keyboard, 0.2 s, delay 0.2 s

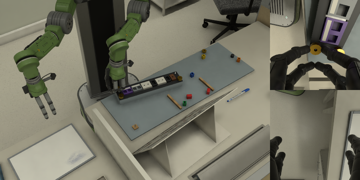R -422 1037 868, 0 100 0, 60 0 -80, 126, tips 18 -74 147, 18 74 147, -18 74 147, -18 -74 147. L -114 1061 972, -12 99 -7, 54 0 -84, 18, tips 19 18 146, 18 -16 146, -18 -7 144, -18 7 144. Base. Camera 1129, -1 74 67, 100 2 0

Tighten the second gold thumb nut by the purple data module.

L> d1 w7 e26 x16 thumb 0 -2 -1 index 0 1 0 middle 0 1 -1 ring 0 -1 0
